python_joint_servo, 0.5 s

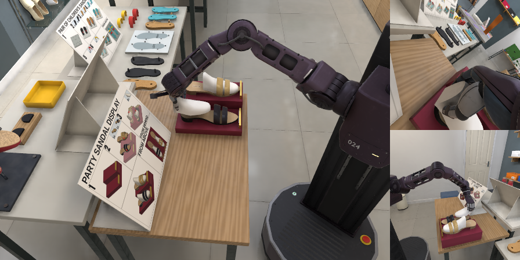R joints -24 121 -27 77 -78 69 -63, 271 -642 123, -5 5 -100, -65 -76 0, 36, tips 12 14 105, 18 64 105, 3 63 105, -10 64 102, -23 58 92. Torso joints 555. Base. Camera 835 29 916, -47 -48 -74, -68 73 -5
arm.servo_j([-0.425, 2.116, -0.474, 1.341, -1.357, 1.206, -1.103])
arm.gripper.move(0.036)
arm.move_thumb(0.012, 0.014, 0.105)
arm.move_index(0.018, 0.064, 0.105)
arm.move_middle(0.003, 0.063, 0.105)
arm.move_ring(-0.010, 0.064, 0.102)
arm.move_little(-0.023, 0.058, 0.092)
torso.move(0.555)
base.move(0.000, 0.000, 0.000)

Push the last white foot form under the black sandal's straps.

arm.servo_j([-0.516, 2.082, -0.455, 1.260, -1.306, 1.208, -1.067])
arm.gripper.move(0.022)
arm.move_thumb(0.013, 0.045, 0.095)
arm.move_index(0.017, 0.047, 0.101)
arm.move_middle(0.004, 0.051, 0.102)
arm.move_ring(-0.011, 0.059, 0.101)
